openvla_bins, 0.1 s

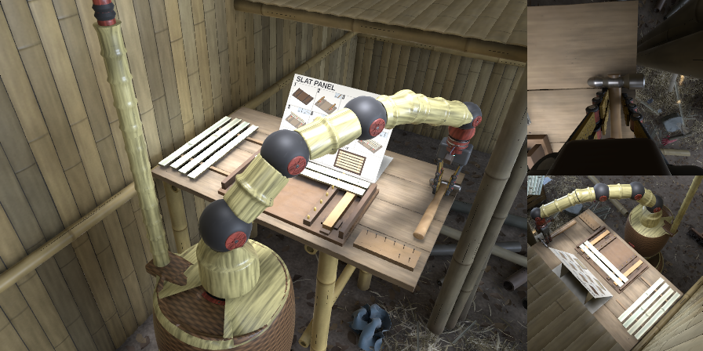R 604 43 1418, 0 80 60, 84 33 -43, 24. Base. Camera 1713, -2 -80 -61

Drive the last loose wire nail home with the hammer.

123 118 117 131 127 131 0 128 128 128
